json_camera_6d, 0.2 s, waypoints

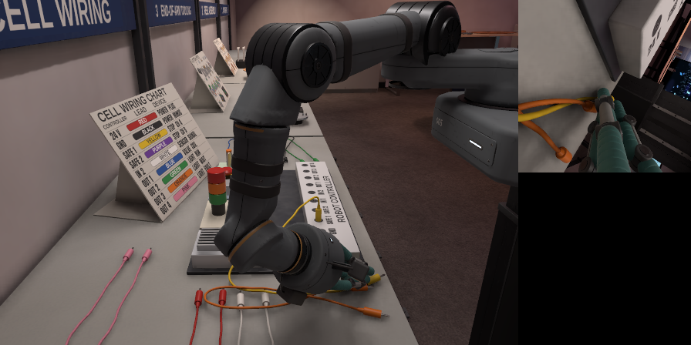R 190 191 733, 69 34 64, -26 -71 66, 14. Base. Camera 475, -2 -93 -37
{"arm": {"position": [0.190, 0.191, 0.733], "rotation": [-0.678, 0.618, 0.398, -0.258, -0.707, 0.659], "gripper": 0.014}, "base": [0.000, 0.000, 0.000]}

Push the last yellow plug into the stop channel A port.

{"arm": {"position": [0.190, 0.188, 0.731], "rotation": [-0.684, 0.617, 0.390, -0.255, -0.702, 0.665], "gripper": 0.006}, "base": [0.000, 0.000, 0.000]}
